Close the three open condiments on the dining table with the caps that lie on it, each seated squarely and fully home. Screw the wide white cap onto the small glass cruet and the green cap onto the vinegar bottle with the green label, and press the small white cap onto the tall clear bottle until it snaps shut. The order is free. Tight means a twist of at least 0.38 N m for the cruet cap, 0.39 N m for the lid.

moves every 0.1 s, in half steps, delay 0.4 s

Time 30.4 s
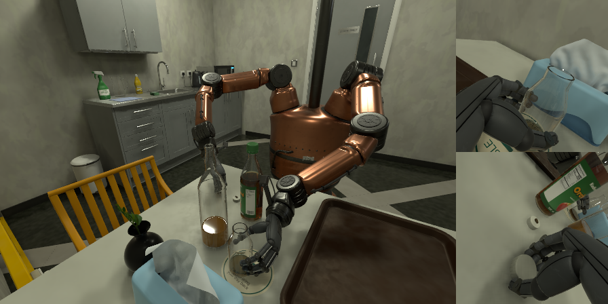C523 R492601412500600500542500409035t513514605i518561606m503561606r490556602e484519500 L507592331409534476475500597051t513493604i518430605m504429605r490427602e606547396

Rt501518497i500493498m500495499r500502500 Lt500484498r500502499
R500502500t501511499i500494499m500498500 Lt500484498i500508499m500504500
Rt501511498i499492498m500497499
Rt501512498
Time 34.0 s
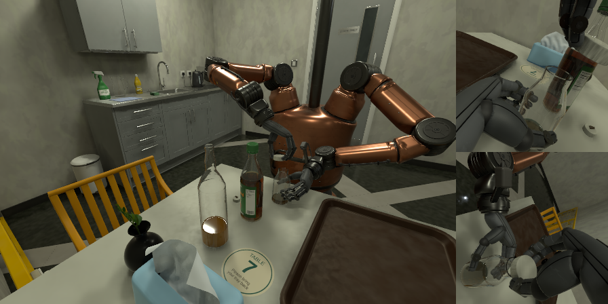C523 R543565396496597478590494457031t513515605i518558605m504559605r489553602e490502481 L544592393406534501501500600047t512491604i518431605m503430605r489431602e657553398

Lt500493500i499504500m500502500r500501500
Lt500501500i500501500m500501500r500501500
L500498500t500502500i500498500m500498500r500498500
Lt500504500i500496500m500495500r500495500
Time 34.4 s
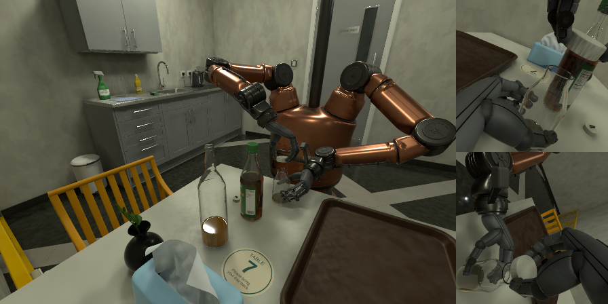C523 R544565396497598478591494458031t513515605i518558605m504559605r489553602e491502480 L544592393406534501501500600047t513491604i518431605m504430605r489431602e657553398

Lt500510500i500489500m500489500r500490500
Lt500517499i500486500m500484500r500485500
Lt500513499i500490500r500489500
Li500493499r500493500
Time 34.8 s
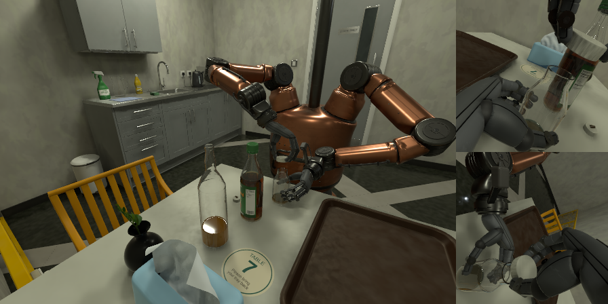C523 R544565395497598478591494458031t513515605i518558605m504559605r489553602e491502480 L544592393406534501501500600051t513493604i518430605m504429605r489430602e657553398

Lt500501500r500496500
R502504499
R504514498 L501500502
R504524495 L499502503
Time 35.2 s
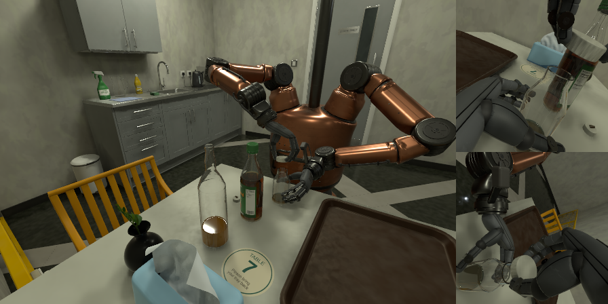C523 R544565396497598478591494458031t513515605i518558605m504559605r489553602e491502480 L544592393406534501501500600080t513509604i518416605m504413606r489415602e657553398

R503528496t502510498i500494499
R502524499
R500518500 L500500500
R499510498e498512501
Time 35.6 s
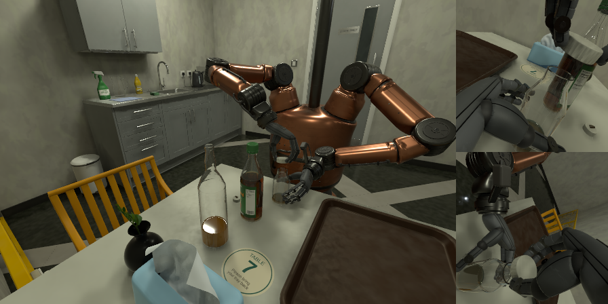C523 R545567395497598478591494458031t513515605i518558605m504559605r489553602e491504479 L544592393406534501501500600080t513509604i518413604m504412605r489412602e657553398

R498504496e498510501
R500500496e501506497
R499500494
R499502494504500500500
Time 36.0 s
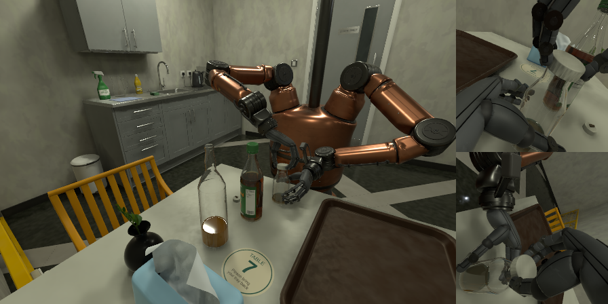C523 R545572395497598478591494458031t514516604i518559606m504559605r489553602e491506478 L544592393406534501501500600080t513509604i518413604m504412605r489412602e657553398

R499502494517500498500
R499502494527500495500
R499502494529500496500t499511498i499492498
R500504496525500496500t499512498i499491498m500497499
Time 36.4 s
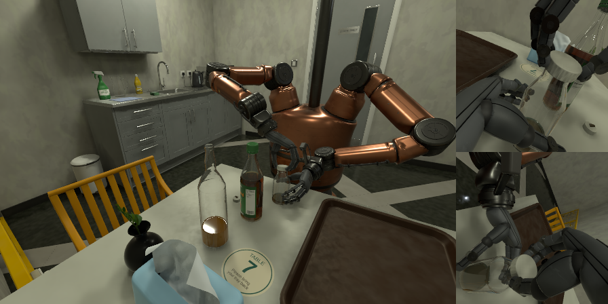C523 R544572393497598478591494458031t514516604i518559606m504559605r489553602e491507477 L544592393406534501501500600080t513509604i518413604m504412605r489412602e657553398

Rt499514498m500496499
R501504502
R499504503i500491498
hold
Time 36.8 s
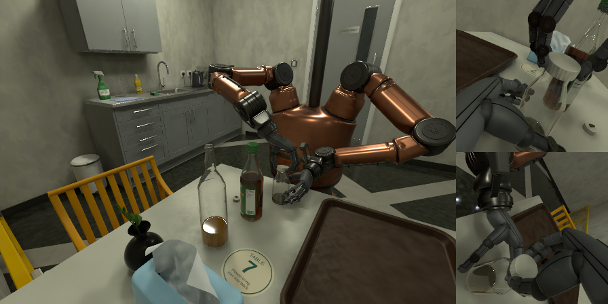C523 R544573393499600496590499457030t514516604i518559605m504559605r489553602e495509471 L544592393406534501501500600080t513509604i518413604m504412605r489412602e657553398

hold
R500502500 Lt500494501i500504501m500504500r500505500
R500500500 L498500501t500493501i500508501
R500498500 Lm500505500r500505500
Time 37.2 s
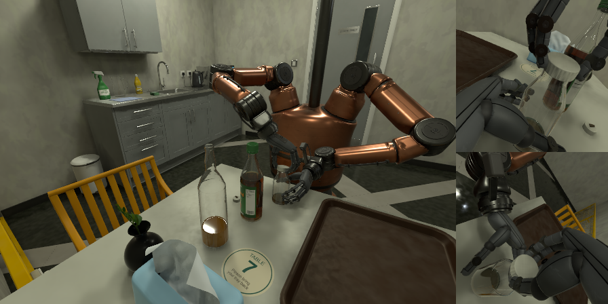C523 R544573393500600500590500457030t514516604i517559606m503559604r489553602e495509471 L544592393406534501501500600080t513509604i518413604m504412605r489412602e657553398

Lt500496500i500505500m500505500r500505500
Lt500497500i500505500m500505500r500505500
Lt500497500i500505500m500505500r500505500
Lt499497500i500505500m500505500r500505500
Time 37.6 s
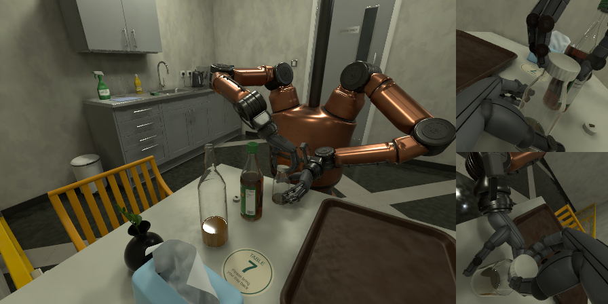C523 R544573393500600500590500457030t514516605i518558606m503559604r489553602e495508471 L544592393406534501501500600073t513503605i518419605m504416605r489417602e657553398

Lt499497500i500505500m500505500r500505500
Lt500497500i500505500m500505500r500505500
Lt500497500i499500500m500505500r500505500
Lt500497500i500499500m500505500r500505500
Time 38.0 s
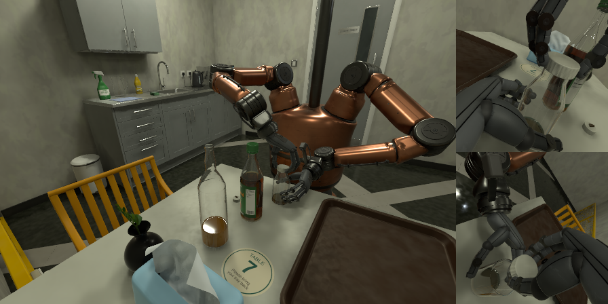C523 R544572393500600500590500457030t514516605i518558606m503559605r489553602e495508471 L544592393406534501501500600063t513499605i518425605m504422605r489422602e657553398

Lt500497500m500502500r500501500
Lt500497500m500499500r500499500
Lt500497500m500499500r500499500
Rt499514497 Lt500497500
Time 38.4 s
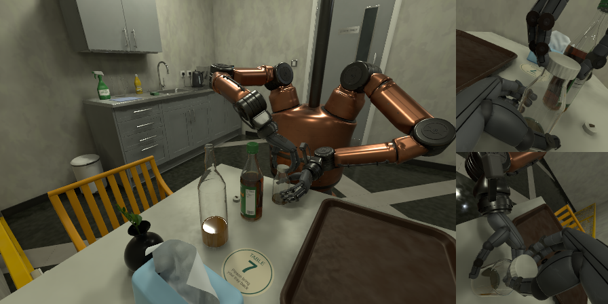C523 R544572393500600500590500457030t514516605i518558606m503559605r489553602e495508471 L544592393406534501501500600056t513496605i518427605m504427605r489428602e657553398

Lt500496500
hold
Lt500496500
R499500498
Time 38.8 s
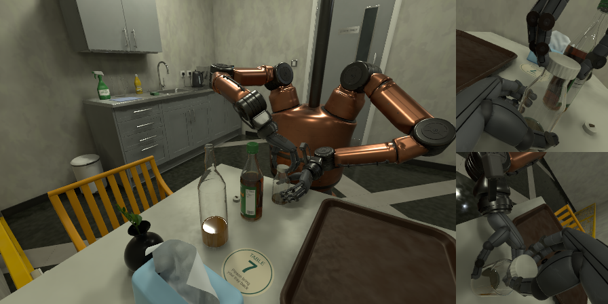C523 R544572393500600500590500457030t514516605i518558606m503559605r489553602e495508471 L544592393406534501501500600053t513493605i518426605m504427606r489427602e657553398

Lt500501500
R499500498 Lt500496499i500504500m500502499r500501500
R497500499 Lt500490499i500507500m500504499r500502500
Lt501486498i499509500m500505499
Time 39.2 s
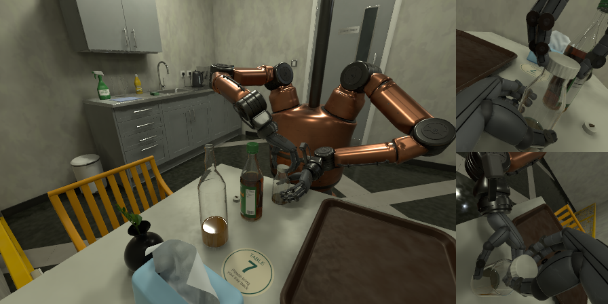C523 R544572393500600500590500457030t513516604i518558606m503559605r489553602e495508471 L544592393406534501501500600050t513490605i518426605m504427606r489427602e657553398

R499504498 Lr500503500
R499506498t499511498i500492499m500496499 Lt501487498i500509500m500506500
R500506500t499510498i500493499m500497499
R498506501t499511498i500492498m500496499 Lt500487498
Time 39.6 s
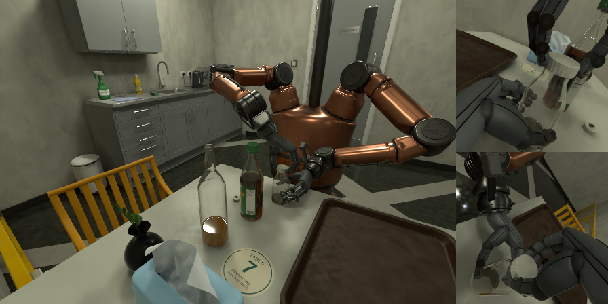C523 R544572393500600500590500457030t513516604i518559606m503560605r489553602e495508471 L544592393406534501501500600048t513488605i518427605m504427605r489427602e656553398

R498506501t500513497i499491497
Rt500514497
Rt501509498i499494499m500497499
R500500500
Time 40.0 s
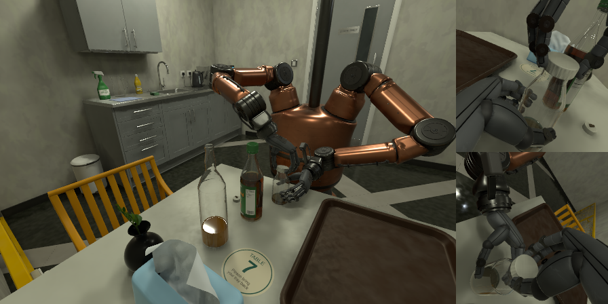C523 R544573393500600500590500457030t513516604i518559606m503559605r489553602e496509470 L544592393406534501501500600047t513487604i518427605m504427605r489428602e656553398

Ri500494499
hold
hold
R500504500
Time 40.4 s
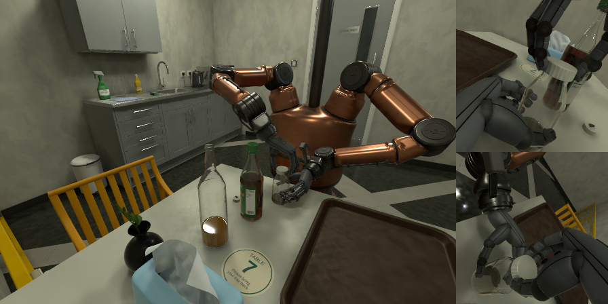C523 R544574393500600500590500457031t512516604i518559606m503560605r489553602e495509470 L544592393406534501501500600047t513488604i518428606m504428605r489428602e656553398

R500506500500504500500
R498506501501524502500t502511499
R498506501501546502500t502512498i499493498m500496499
R500504500500558500500t502514498i499492498
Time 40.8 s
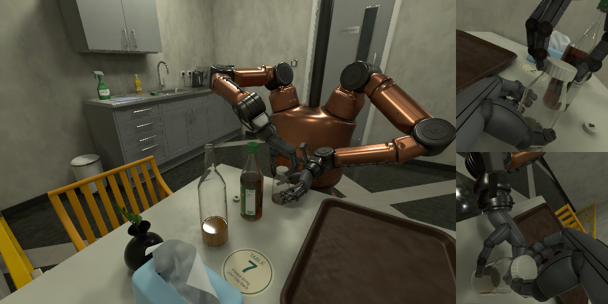C523 R544574393500600500590500457031t512516604i518558606m503560605r489553602e496510470 L544592393406534501501500600047t513488604i518428606m504428605r489428602e656553398

R499506498500564500500e528396492
R499506498500564500500
R499506498500552500500
R497506499500536500500t502515497
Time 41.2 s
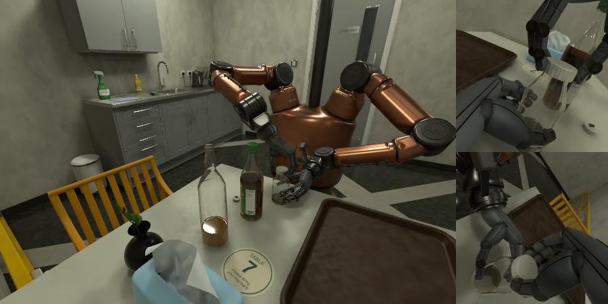C523 R544574392500600500579500438030t512516604i518558605m503560605r489553602e495501472 L544592393406534501501500600047t512488604i518428606m504428605r489428602e656553398

R499508503502528499500
R499506503502528499500
R497502499502528499500
R494502497500530500500
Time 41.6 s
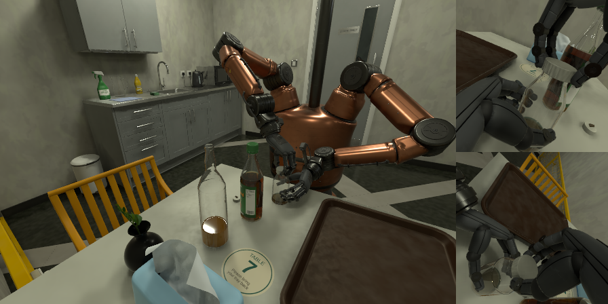C523 R544574392500600500548500412030t513516604i518558605m503559604r489553602e510477465 L544592393406534501501500600047t512488604i518428606m504428606r489428602e656554398

R495504498500530500500
R497506499501546502500 Lt502486498i499508499
R497506499501570502500
R496504500501586502500
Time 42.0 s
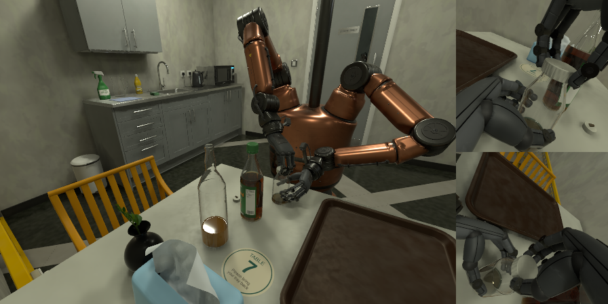C523 R544574392501600500530500405030t513516604i518558605m503559604r489553602e532464457 L544592393406534501501500600047t512488604i518428606m504428606r489428602e656554398

R494504501501596502500
R494506501501600502500
R496506500499600503500
R496506502499598503500
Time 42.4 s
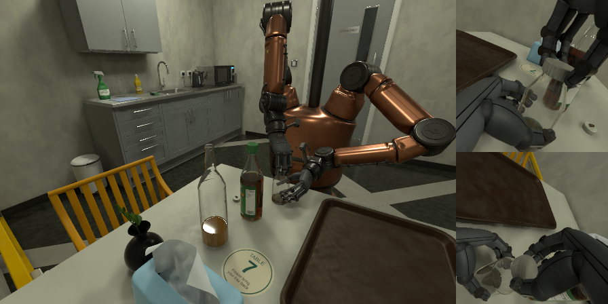C523 R544574392501600500490500400030t513516604i518558605m503559604r489553602e558462452 L544592393406534501501500600047t512488604i518428605m504428606r489428602e656554398

R496504502501600502500e633600503
R497504504501600502500e594604497
R496504505501600502500
R497504504501590502500
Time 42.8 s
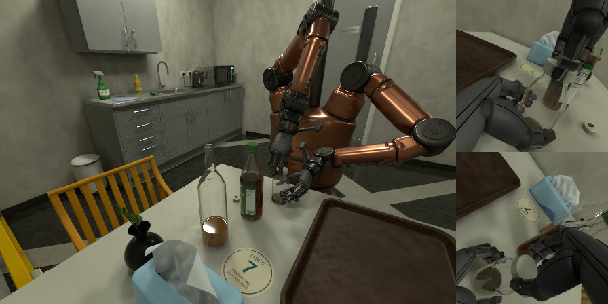C523 R542574391501600500427500431030t513516604i518558605m503559604r489553602e593473450 L543592393406534501502500600047t512488604i518428605m504428605r489428602e656554398

R498506505501574502500
R498506505501552502500
R499504503500526500500
hold
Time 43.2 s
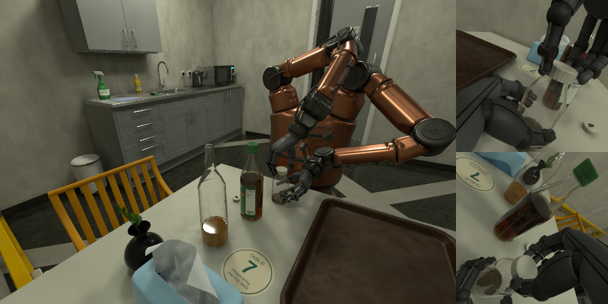C523 R542574392501600500400501496030t513516604i518558605m503559604r489553602e606492449 L543592393406534501502500600047t512488604i518428605m504428605r489428602e656553398

hold
Rt501507499i500496499m500498499 Lt503478496i500512500m500507499r500504500
Rt500501500i500499500m500499500 Lt504472493i499516498m500509498
Rt500498500i500502500m500502500r500502500 Lr500505500
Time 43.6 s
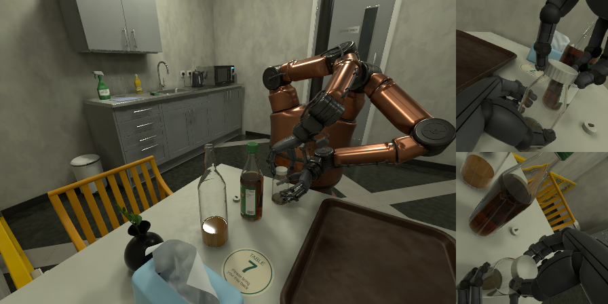C523 R542574392500600500403500526030t513516604i518558605m503559604r489553602e604496446 L543592393406534501502500600047t512488604i518428605m504428606r489428602e656553398

Rt500497500i500505500m500505500r500505500 Lt504471492i499517498m500510498
Rt500491500i500514500m500512501r500511500
Rt500486500i500516500m500514501r500517500
hold
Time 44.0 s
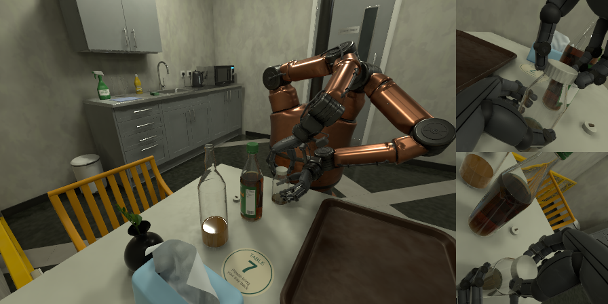C523 R542575392500600500403500526032t512514604i518558605m503559604r489553602e604496446 L544592393406534501501500600046t513488604i518429605m504429605r489428602e656553398

Rt500496500m500506500r500512500
Rt500502500 Lt501471492
hold
R500498500500486500500
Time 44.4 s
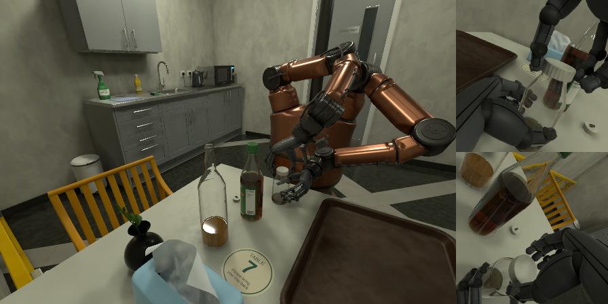C523 R542575392500600500404500526057t513503605i518573605m503572605r489567603e604497446 L544592393406534501501500600046t514487604i517429605m503429605r489429602e657553398

R502496499500462500500
R504496498500436500500
R504496498500414500500 Lt500471492i500517498
R503498501500400500500
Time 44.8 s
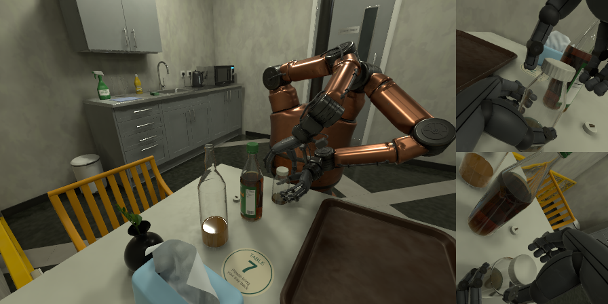C523 R542575392500600500403500525061t513502604i518576605m503576605r489576603e604496447 L544592393406534501501500600046t514487604i517429605m503429605r489429602e657553398

R503500501500396500500
R500502500500396500500
R502500499500396500500
R504498498497396499500
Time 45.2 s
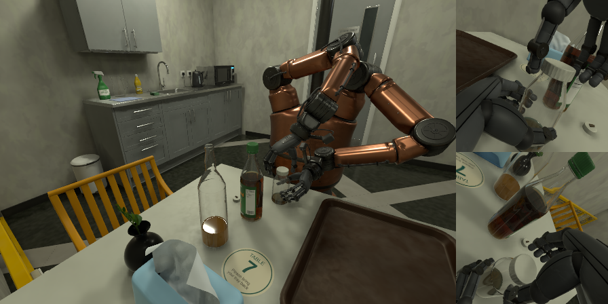C523 R542575392500600501404500473060t513503604i518576605m503576605r489576602e603482451 L544592393406534501501500600046t514487604i517429605m503429605r489429602e656553398

R504498498498396496500
R500498500499406498500e323484520
R497496499499422498500e349502527
R501500502501434497500 Lt500471492r501504499
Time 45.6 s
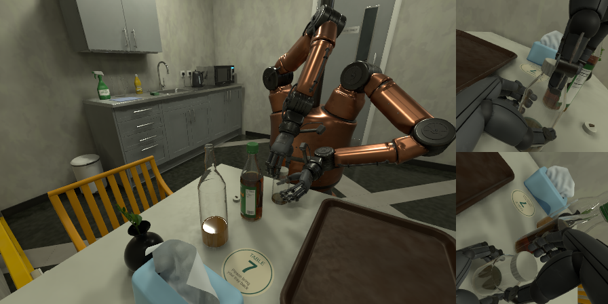C523 R543575392499600501449501414060t513503604i518576605m503576605r489576602e573464450 L544592393406534501501500600046t513487604i517429605m503429605r489429602e657553398

R499502503501442497500
R494502501500456500500
R494502501500468500500
R498502501500474500500e373580550
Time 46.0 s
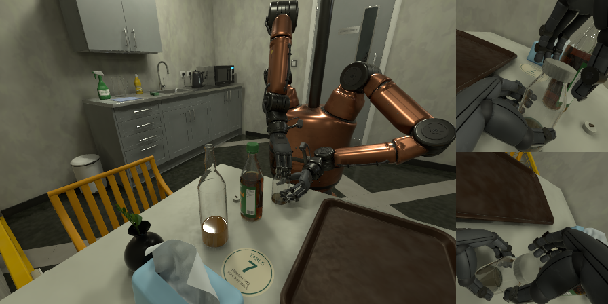C523 R544575392500600500512500401060t513503604i518576605m503576605r489576602e539463455 L544592393406534501501500600046t513487604i517429605m503429605r489429602e657554398

R495498498500474500500e388590549
R497496499499474498500e417586540
R500498500499474498500e443574529
R503500501500474500500
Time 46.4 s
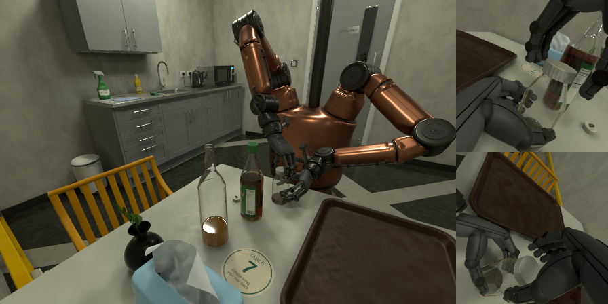C523 R544575393500600501542501409060t513503604i518576605m503576605r489576602e512475465 L544592393406534501501500600046t513488604i517429605m503429605r490429602e657554398

R500498500500466500500
R501500502500452500500
R501500502499454498500
R501500502499474498500
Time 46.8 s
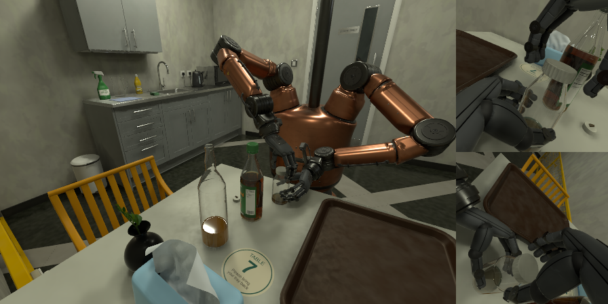C523 R543575392500600500559500419060t513503604i518576605m503576605r489576602e499491471 L544592393406534501501500600046t512487604i518429605m503429605r490429602e657553398

hold
hold
R502498499t500505500i500495500m500495500r500496500
R502496499
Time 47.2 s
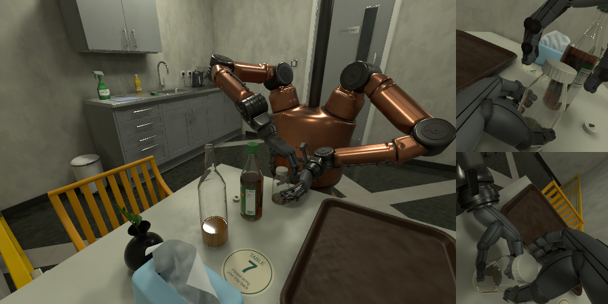C523 R543575393500600500580500440060t513503604i518576605m503576605r489576602e495504472 L544592393406534501501500600046t512487604i518429605m504429605r490428602e657553398

Rt500505500i500495500m500495500r500496500
Rt500505500i500495500m500495500r500495500
R500500500t500504500i500495500m500495500
Rt500504500i500495500m500495500r500495500
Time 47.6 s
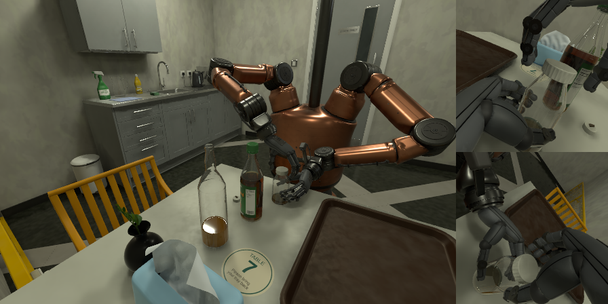C523 R544574393500600500580500441056t513505605i518573605m503573605r489574602e495503472 L544592393406534501501500600046t512487604i518429605m504429605r490428602e657553398

Rt500504500i500495500m500495500r500495500
Rt500504500i500495500m500495500r500495500
Rt500504500i500495500m500495500r500494500
R500500500500504500500t500504500i500495500m500495500r500494500
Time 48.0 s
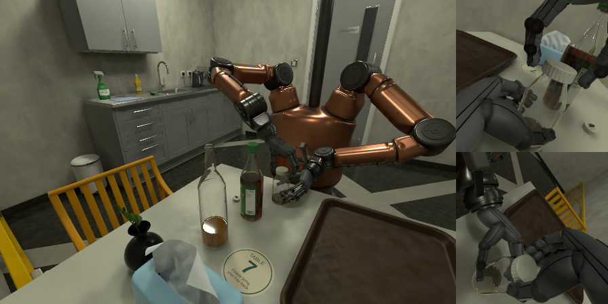C523 R544574393500600500580500441044t513510605i518567605m503567605r489569603e495503472 L544592393406534501501500600046t512487604i518429605m504429605r490428602e657553398

R500500500500524500500t500504500i500495500m500495500r500494500
R500500500500544500500t500499500i500495500m500499500r500494500
R500498500500542500500t501511498i500495499m500497499
R500500500500528500500t502524494i499490497m501494498e520450491
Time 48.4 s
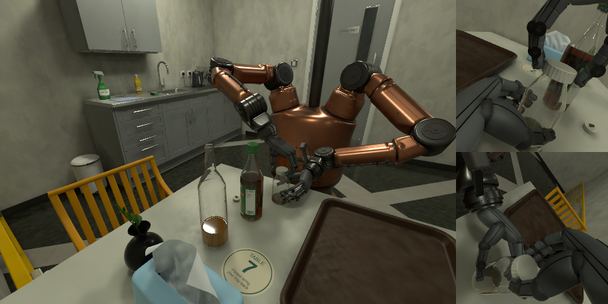C523 R544574393500600500580500440034t513515605i518561605m503561605r489562603e495503472 L544592393406534501501500600046t512487604i518429605m504429605r490428602e657553398

R500500500500522500500t504533489i499485495m501491497e520462491
R500500500500520500500t504530490i499484495
R500500500500520500500t504530489i499482494m500488496r500497500
R500500500501520502500t504530490m500487496
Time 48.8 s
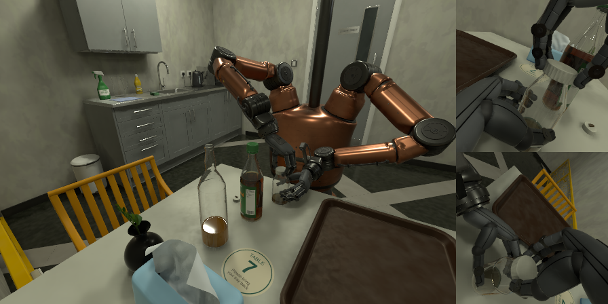C523 R544574392500600500562500422031t512515604i518558605m503560606r489556603e498491471 L544592393406534501501500600046t512487604i518429605m504428605r490428602e656553398

R503502501501520502500
R503506501502518499500
R501502502502518499500
R497498499500520500500
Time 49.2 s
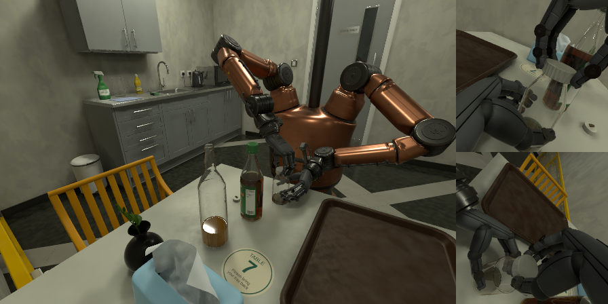C523 R544575392500600500550500413029t513518604i517559605m503560606r489554603e505481468 L544592393406534501501500600046t512487604i518429605m504428605r490428602e657554398

R498498496500532500500
R498500496500546500500
R496500497501554502500
R496500497501560502500 Lt503471493r500505500
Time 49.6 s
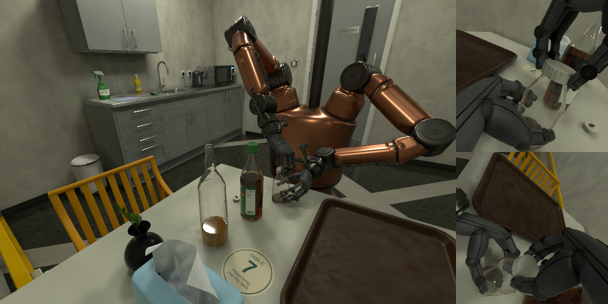C523 R544575393501600500538500407029t513518604i517558605m503559605r490552602e525467460 L544592393406534501501500600046t511488604i518429605m504428605r490428602e657554398

R497500499501576502500
R497500499499594503500
R498500501499600503500
R498500501501598502500
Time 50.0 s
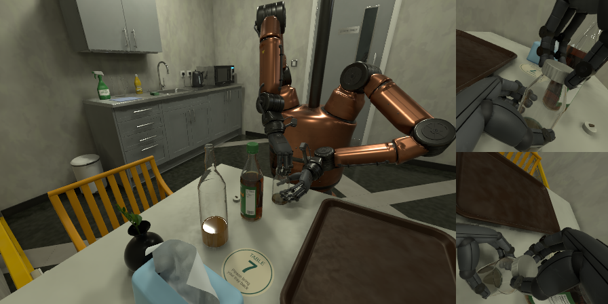C523 R544575392501600500505500400029t513517604i517558605m503559605r489552602e550462453 L544592393406534501501500600046t512488604i518429605m504428605r490428602e657554398

R498502501501586502500
R498502501501572502500t507530489r500498499
R498502501500558500500
R498502501500548500500t514531489i499485495r501495498e546548500
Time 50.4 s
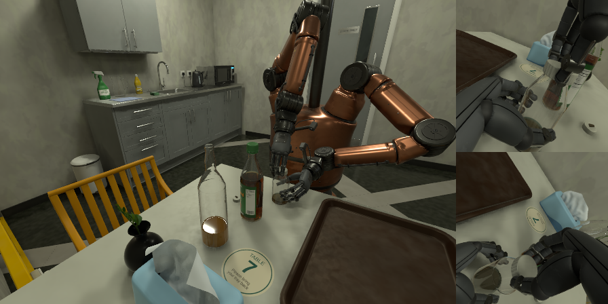C523 R543574392501600500442500419029t511518604i518558605m503560606r489552603e585468450 L544592393406534502502500600046t512488605i518429605m504429605r489428602e656554398

R499500503501544502500e533542498
R499500503501542502500t519532489i499487496r501493498e528540496
R499500503500528500500e516528496 Lt506471492r499505500
Rt518533488i498489496
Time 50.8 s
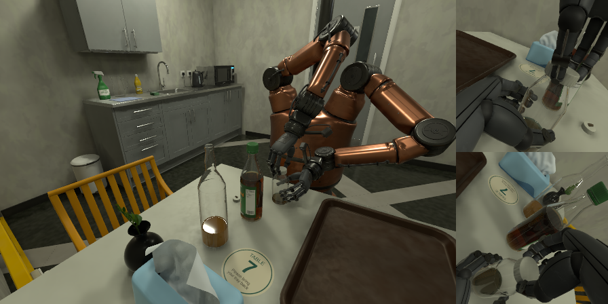C523 R543574391501600499410500456028t502517603i518555605m504560606r489554603e602480451 L543592393406534502502500600046t511488604i518429605m504429605r490428602e657553398

hold
Rt518533488m499487495
Rt512525493i498492497m499490496r500494498
Rt505509499i499497499m500497499r500498499
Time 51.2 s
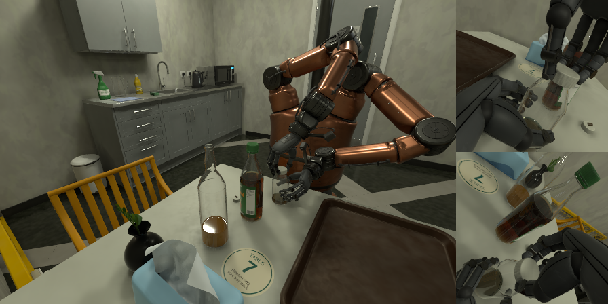C523 R543574392500600499403500477027t506517604i519554604m504560606r489554603e605486450 L544592394406534503503500600046t510488604i518430605m504428605r489428602e657553398

Rt499499500i500501500m501501500r500502500 Lt507470493i499515498
R498500501t500497499i501503500m501503500r501504500
Rt501496499i500505500m500505500r500505500
Rt505486500i500519501m500515500r501520499
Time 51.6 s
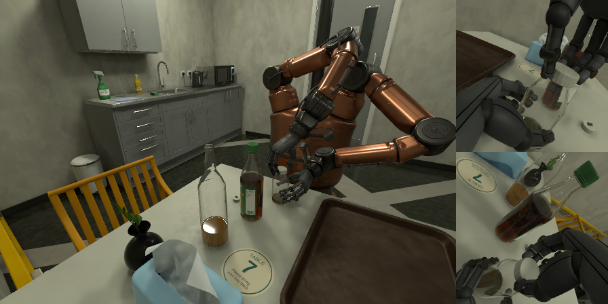C523 R543574392500600499403500477028t507517604i519554604m503560606r489554603e605486450 L543592394406534503503500600046t510488604i518430605m504428605r489428602e657553398

Rt506486500i500521500m499512499r500517499
Rt505493501i498514500m499507500r501511499
Rt503500501i498503500m499501500
Rt501503501
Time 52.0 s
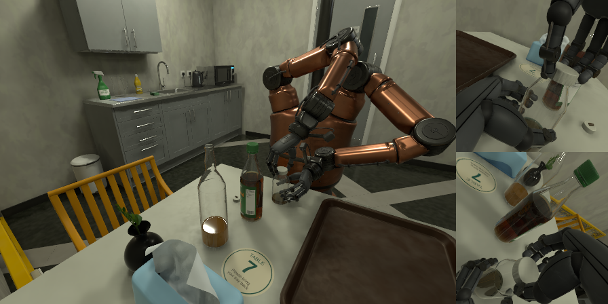C523 R542575392500600500402500478037t506512603i520559605m504564606r489559603e605486450 L544592393406535502502500600046t514488605i518429605m504429605r488430602e657553398

Lt500471492i500517498r501504500
R501496502i500499500
R501492502
R498478501
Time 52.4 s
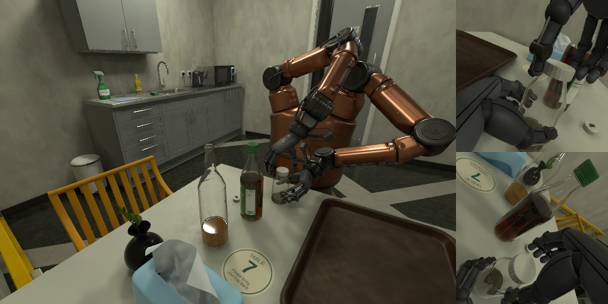C523 R542575392500600500402500478059t512503604i518575605m503574606r490574602e605486450 L544592393406535501501500600046t516488605i518429605m504429605r488430602e657553398

R494466501500498500500
R482460509500492500500
R467462520500486500500 L500498500t499471492m500509499
R447476528500480500500 L498492496
